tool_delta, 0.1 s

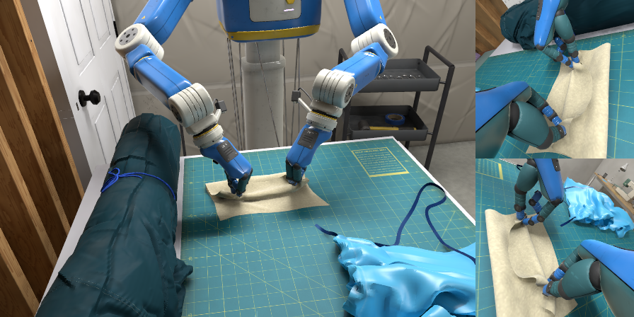R -30 512 687, -3 98 21, 73 16 -66, 0, tips 15 41 126, 17 54 126, 6 45 63. L 111 512 719, -3 98 21, 56 -16 82, 0, tips 16 -41 123, 17 -56 124, 6 -45 63. Camera 547, -3 53 85, 100 5 0

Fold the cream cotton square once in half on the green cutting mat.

R497504504501499500500t501519493i503478491m500500500 L498496503500500500500t501490496i502510496m500500500
